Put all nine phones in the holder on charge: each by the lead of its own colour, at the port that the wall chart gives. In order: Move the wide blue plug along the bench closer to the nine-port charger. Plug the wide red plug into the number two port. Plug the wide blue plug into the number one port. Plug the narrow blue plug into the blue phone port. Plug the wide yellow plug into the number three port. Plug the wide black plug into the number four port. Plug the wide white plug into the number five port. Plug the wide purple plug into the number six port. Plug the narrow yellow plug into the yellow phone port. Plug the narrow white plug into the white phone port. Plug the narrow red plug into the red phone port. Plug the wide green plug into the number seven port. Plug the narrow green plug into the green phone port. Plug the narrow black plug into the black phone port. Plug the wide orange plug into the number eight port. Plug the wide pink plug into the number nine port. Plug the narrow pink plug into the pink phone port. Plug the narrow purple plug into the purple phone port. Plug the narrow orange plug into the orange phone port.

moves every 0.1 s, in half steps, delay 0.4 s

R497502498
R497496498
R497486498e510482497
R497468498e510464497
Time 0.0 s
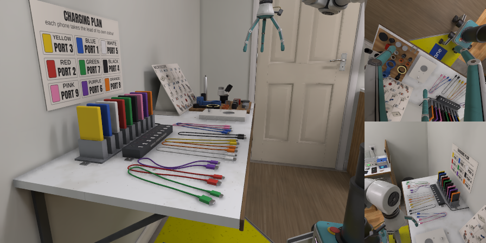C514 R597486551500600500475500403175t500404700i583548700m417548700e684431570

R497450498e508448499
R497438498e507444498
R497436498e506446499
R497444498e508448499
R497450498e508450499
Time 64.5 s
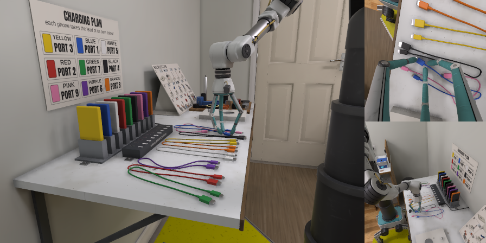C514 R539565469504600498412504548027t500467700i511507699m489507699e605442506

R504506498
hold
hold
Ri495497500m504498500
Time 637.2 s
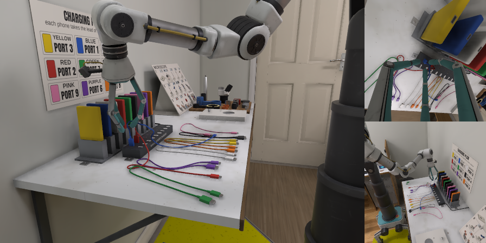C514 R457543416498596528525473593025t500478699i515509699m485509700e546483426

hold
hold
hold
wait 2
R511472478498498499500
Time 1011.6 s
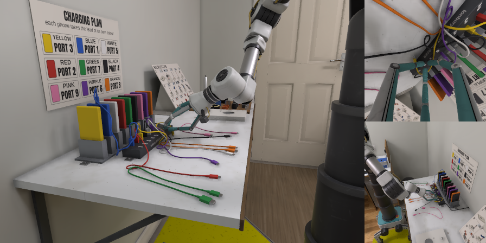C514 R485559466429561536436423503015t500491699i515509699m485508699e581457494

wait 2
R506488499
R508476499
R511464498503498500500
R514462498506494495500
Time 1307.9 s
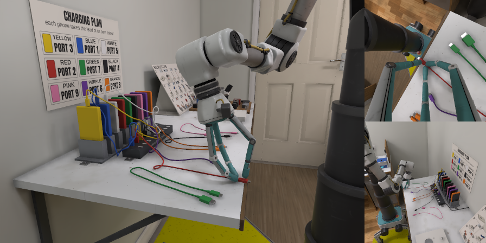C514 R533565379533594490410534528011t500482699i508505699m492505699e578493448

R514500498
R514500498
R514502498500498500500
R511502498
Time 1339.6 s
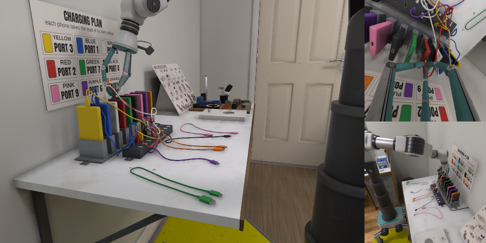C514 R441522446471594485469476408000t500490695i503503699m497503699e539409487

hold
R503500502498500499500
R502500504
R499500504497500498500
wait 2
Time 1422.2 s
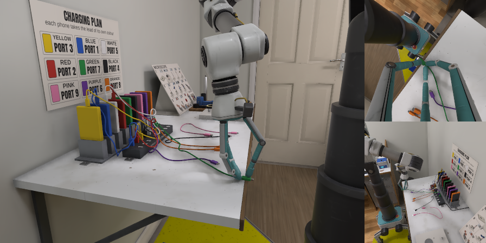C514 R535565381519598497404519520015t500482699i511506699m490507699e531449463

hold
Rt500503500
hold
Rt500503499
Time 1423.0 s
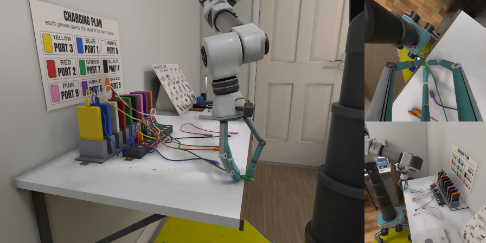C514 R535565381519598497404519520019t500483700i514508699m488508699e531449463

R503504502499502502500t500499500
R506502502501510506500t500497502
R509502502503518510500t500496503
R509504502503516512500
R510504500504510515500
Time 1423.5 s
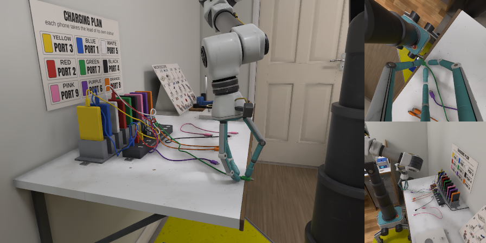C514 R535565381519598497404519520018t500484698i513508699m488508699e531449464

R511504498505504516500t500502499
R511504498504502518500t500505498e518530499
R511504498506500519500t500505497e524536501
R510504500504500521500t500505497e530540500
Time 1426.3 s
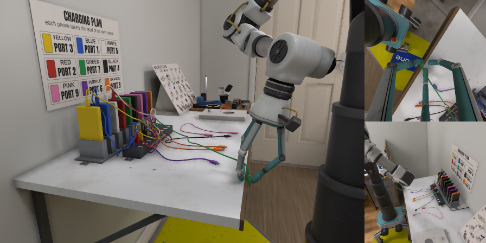C514 R538566380475596508408473528020t500481701i514508699m488508699e550473462

Rt500507500
Rt500505501
Rt500504501
Rt500504501
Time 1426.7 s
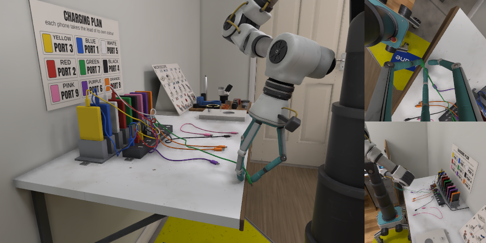C514 R538566380475596508408473528020t500481698i514508699m488508699e550473462

Rt500505499
Rt500507497
Rt500506497
Rt500505497
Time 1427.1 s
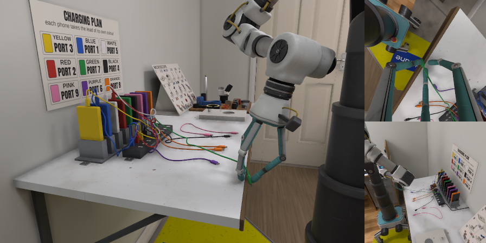C514 R538566380475596508408473528020t500481701i514508699m488508699e550473462

Rt500505497
hold
Rt500505499
Rt500505500
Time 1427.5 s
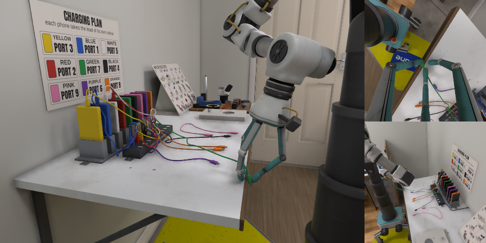C514 R538566380475596508408473528019t500482700i514508699m488508699e550473462

Rt500504502
hold
Rt500504501
Rt500505499
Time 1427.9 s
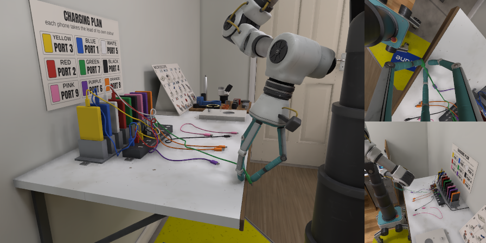C514 R538566380475596508408473528019t500482699i514508699m488508699e550473462

Rt500507497
Rt500504497
hold
Rt500504497
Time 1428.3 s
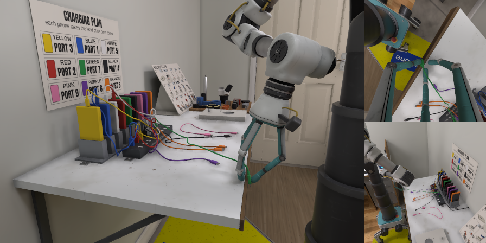C514 R538566380475596508408473528020t500481701i514508699m488508699e550473462

Rt500505498
Rt500506498
Rt500506500
Rt500505501
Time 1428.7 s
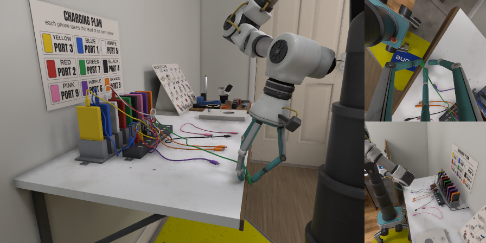C514 R538566380475596508408473528020t500481699i514508699m488508699e550473462

Rt500504502
hold
hold
Rt500506498
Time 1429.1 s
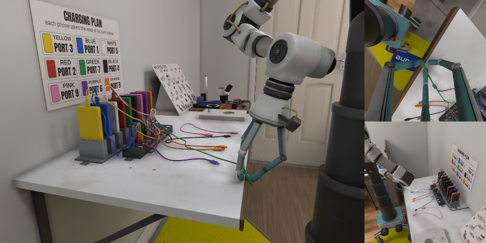C514 R538566380475596508408473528019t500482699i514508699m488508699e550473462

Rt500505497
Rt500502497
hold
Rt500504498
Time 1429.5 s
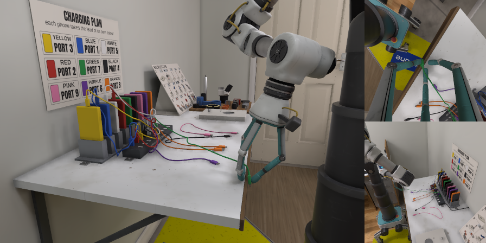C514 R538566380475596508408473528020t500481701i514508699m488508699e550473462

Rt500506498
Rt500507499
Rt500507500
Rt500504502
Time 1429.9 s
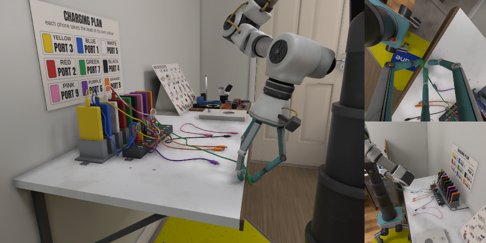C514 R538566380475596508408473528020t500481699i514508699m488508699e550473462

hold
hold
Rt500506498
Rt500506497
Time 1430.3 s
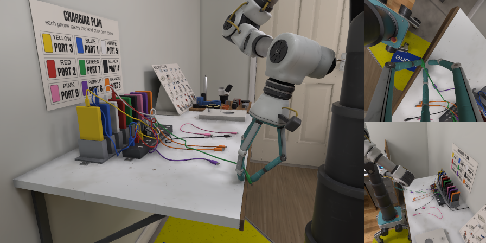C514 R538566380475596508408473528019t500482700i514508699m488508699e550473462

Rt500504497
hold
Rt500505497
Rt500506498
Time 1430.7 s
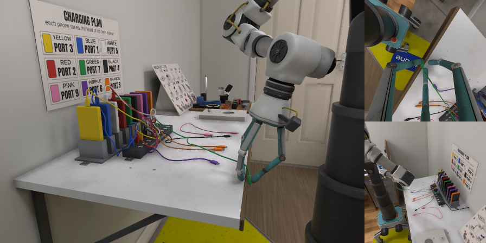C514 R538566380475596508408473528019t500481700i514508699m488508699e550473462

Rt500506499
Rt500506501
Rt500504502
hold
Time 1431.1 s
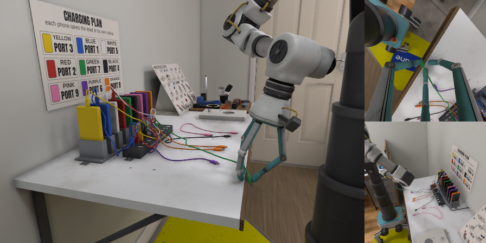C514 R538566380475596508408473528019t500482698i514508699m488508699e550473462

hold
Rt500506498
Rt500505497
Rt500503497
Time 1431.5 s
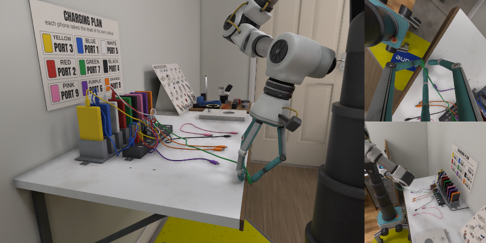C514 R538566380475596508408473528020t500481701i514508699m488508699e550473462

hold
Rt500504498
Rt500505498
Rt500506499
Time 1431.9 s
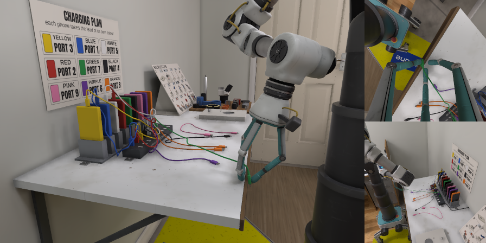C514 R538566380475596508408473528020t500481700i514508699m488508699e550473462

Rt500507500
Rt500504502
Rt500504502
hold
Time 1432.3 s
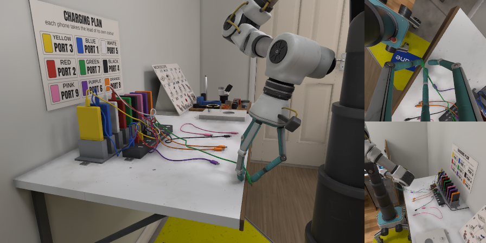C514 R538566380475596508408473528019t500482698i514508699m488508699e550473462

Rt500506498
Rt500504497
Rt500501498
Rt500501498
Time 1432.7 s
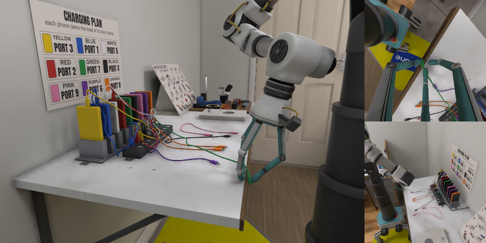C514 R538566380475596508408473528020t500481702i514508699m488508699e550473462

Rt500503497
Rt500505497
Rt500508498
Rt500506501i494496500m505496501
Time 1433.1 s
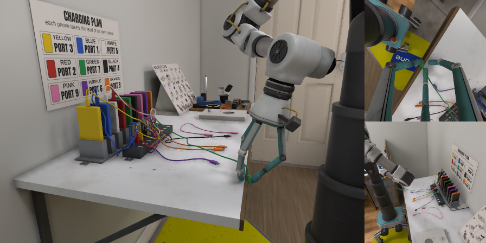C514 R538566380475596508408473528020t500480700i514508699m488508699e550473462

Rt500504502
Rt500504502i493496500m505496500
Rt500505501m503498500
Rt500508499
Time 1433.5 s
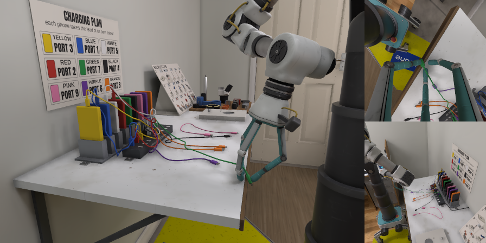C514 R538566380475596508408473528019t500482698i513508699m488508699e550473462

Rt500511497
hold
Rt500509497
Rt500508497
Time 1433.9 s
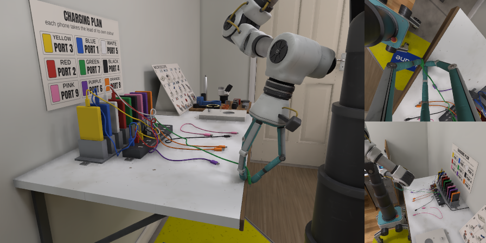C514 R538566380475596508408473528009t500481702i506503700m494503700e550473462

hold
Rt500507497
Rt500508497
Rt500509497
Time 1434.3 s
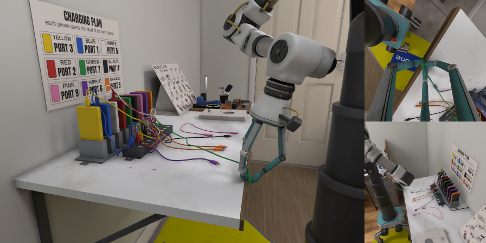C514 R539566380475596508408474528007t500483701i506503700m494503700e550473462

Rt500510497
Rt500511497m502499499
R496502502501500506500t500511497e508508499
R499502502504500515500i499499499m503498498e520522493
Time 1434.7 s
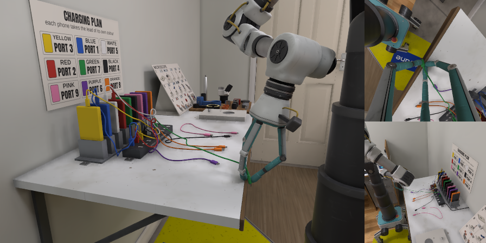C514 R539566380475596508408474527007t500483699i506503700m494504700e550473462

R500504503504500518500t500510498
R499502502504502515500m503497498
R495502504t500508499i498498499
R495502504
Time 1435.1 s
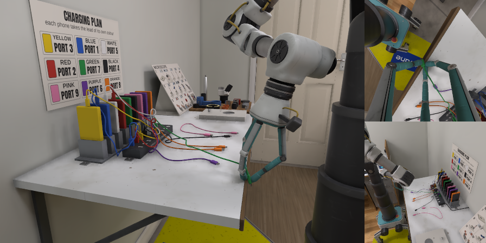C514 R539566380473596509408472527007t500484699i506504700m494504700e552474462

Rt500501499i499500500m500500501
Rt500503498
Rt500503499i496498500m503498500
Rt500501500m505497500
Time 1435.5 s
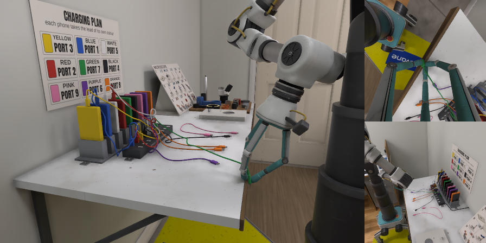C514 R539566380468594510410466527007t500483700i506503699m494503699e554477461

Ri495498500m506497500
Ri494498499m507498499
Rt500508497i491496496m510496495e485492496
Rt500510497i489495495m513494494e461478488
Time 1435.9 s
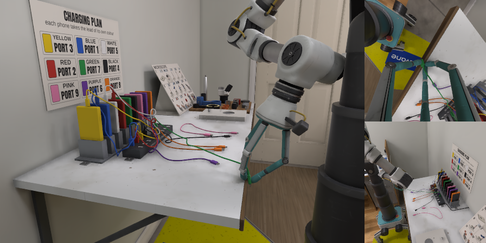C514 R539566380467594510410466528007t500481700i505502700m494502700e554477461

Rt500510497e440464480
Re428454473
Re426450469
R502504501e443462472
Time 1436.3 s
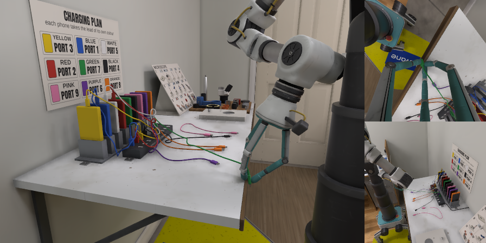C514 R539566380467594510410465528005t500482699i504500700m496501700e552476460

R507504500e467478480
R510496500e482488487
R510486500m512495495e482486491
R504470501i489495495e489484502
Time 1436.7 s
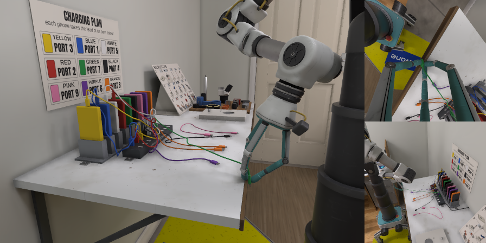C514 R539566380467594510410465528005t500482699i504500700m496500700e541469456

R496454502t500508498i487494495m514494495e501490516
R495458504t500509498i486493494m515493494e510496520
Rt500510497i484493493m516492493e508500513
Rt500511496i483492492m517491492
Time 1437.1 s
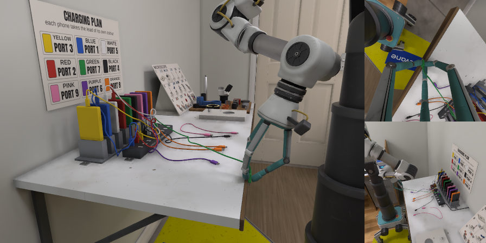C514 R540563380467594510410465528003t500484699i504501700m496501700e538467455

Rt500512496i482491491m519490491
Rt500513496i480490491m520490490
Rt500514495i479489490m522489489
Rt500515495i478489489m523488488
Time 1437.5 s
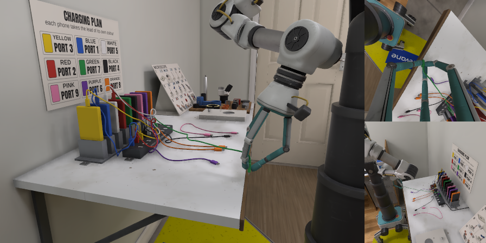C514 R539558380467594510410465528002t500485699i504501700m496501700e540466457

R502500501t500516494i477488488m524487487
R488488513502492501500t500517494i475487487m525486487e504490521
R469470532504482501500t500518494i474486487m526486486e516480549
R451456548507474500500t500519493i473486485m528485485e528472573
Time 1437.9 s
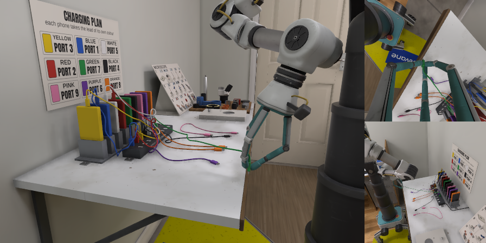C514 R539558380467594511410465528002t500486698i504501700m496501700e540466457

R444450558509470502500t500520493i472485485m529484484e536468582
R441448563509466502500t500521492i470484483m530484483e547466585
R440448567508462503500i469483483m531483482e559466589
R438446573510460503500t500522491i468483481m532482481e557456590
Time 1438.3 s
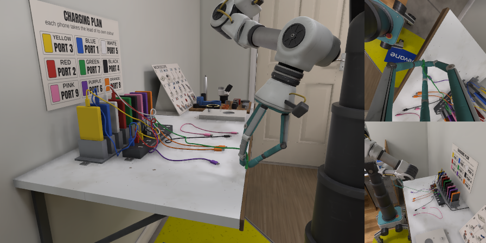C514 R534554384466594510408465519001t500486698i504501700m497501700e542464464

R437448581510456503500t500523491i467482481m534481480e557444588
R438446583512454504500t500524490i466481479m535481479
R439448585512454504500t500525490i464481479m536480478
R439448585512454504500t500526489i463480477m537479477
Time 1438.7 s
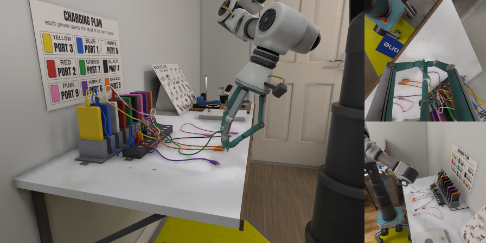C514 R523544395464593507407464498001t500487698i504501700m497501700e552458479

R439450585510454503500t500527489i462479477m538479476
R439450585512454501500t500528488i461479475m539478474e544410558
R438448583512454501500i460478474m541477473e550420550
R433450583512456501500t500530487i459477473e546426542
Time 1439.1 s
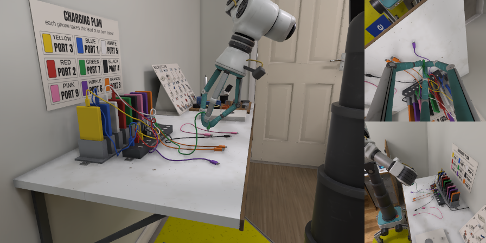C514 R513536407461592504411463473000t500487698i503501700m497501700e559444493

R429452582510456503500i458477472m543476471e533418532
R424456578510458503500t500531486i457476471m544475470e519424522
R421458576510458503500t500532485i456475470m545475469e508428513
R419464569512460501500t500533485i455475469m546474468
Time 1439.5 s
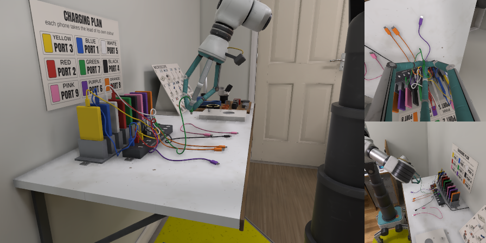C514 R502527421460592499422465448000t500487697i503501700m497501700e567429503

R415466567509462502500t500534484i454474467m547473466e492454501
R415468564509464502500i453473466e485466496
R413470563509466502500t500535483i452473465m549472464
R413472560509466502500
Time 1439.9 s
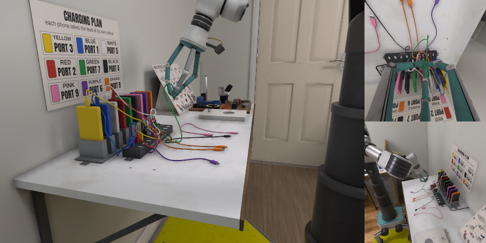C514 R489519434460591494439468428000t500488697i503501700m497501700e571417506

R410478557509468502500
R410484547508472503500
R415494537506478502500
R420502527506484502500e437488468
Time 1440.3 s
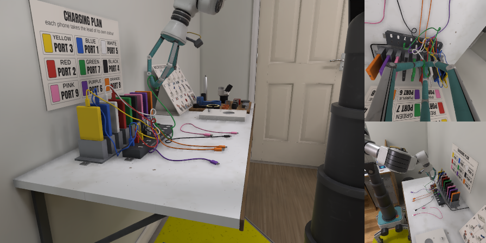C514 R474514445461591490456472415000t500488697i503501700m497502700e568410505

R422508521504488501500e430492460
R429516515504490501500e435500464
R440524510e440512463
R461532506502496501500e453516470
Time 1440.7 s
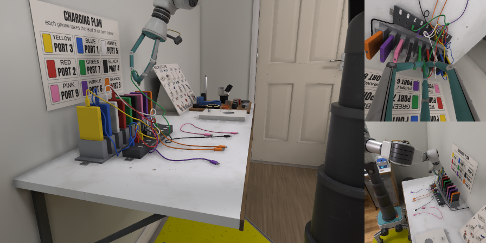C514 R456512454462592487471475407000t500489697i503502700m497502700e559406501

R479536504e467522478
R495530504
R503520502
hold
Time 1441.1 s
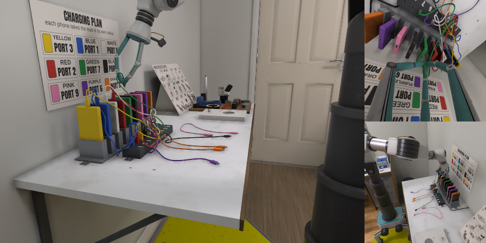C514 R446514455463592487476477406000t500489696i503502700m497502700e550407496

hold
hold
hold
hold
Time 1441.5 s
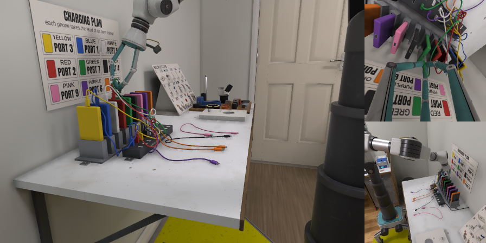C514 R444519456462592487476477406000t500489696i503502700m497502700e549409495

hold
hold
hold
hold
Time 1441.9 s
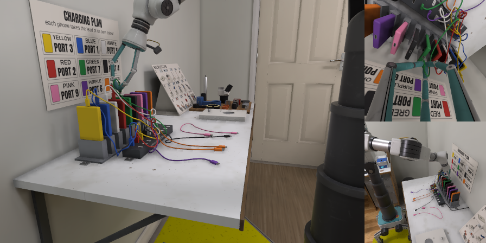C514 R444519456462592487476477406000t500489696i503502700m497502700e549409495

hold
hold
hold
R503506502497502498500
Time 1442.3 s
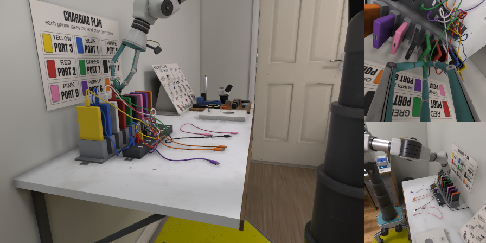C514 R444519456462592487476477406000t500489696i503502700m497502700e549409495

R503510502494504495500
R502514504492506494500
R502514504492506494500
R503510502495506496500
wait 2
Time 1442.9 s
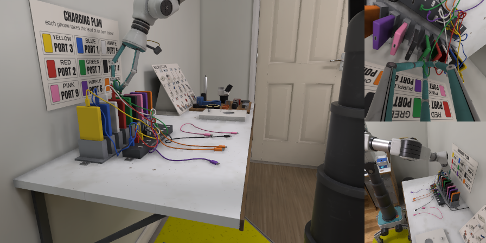C514 R444520456464592485474475407000t500489696i503502699m497502700e548410494

hold
R503504502
R503506502
hold
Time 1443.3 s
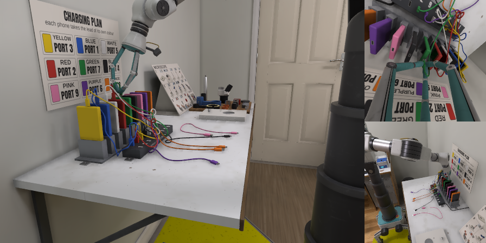C514 R444522456465592484471473408000t500489696i503502699m497502700e548410494

hold
hold
hold
R504502498
